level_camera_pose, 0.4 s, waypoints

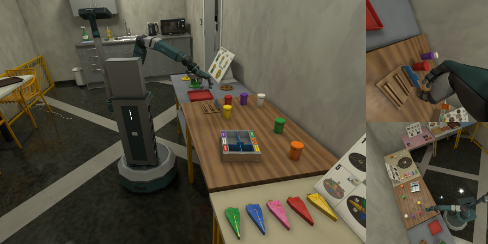R 129 548 1391, 7 87 -48, 99 0 15, 20, tips 15 30 124, 21 64 126, 4 64 126. Base. Camera 691, -3 50 87, 100 6 0
R532637598507587452599500515020t500500500i500500500m500500500 B500500500

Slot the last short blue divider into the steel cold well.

R532637598507588452599500515020 B522500496
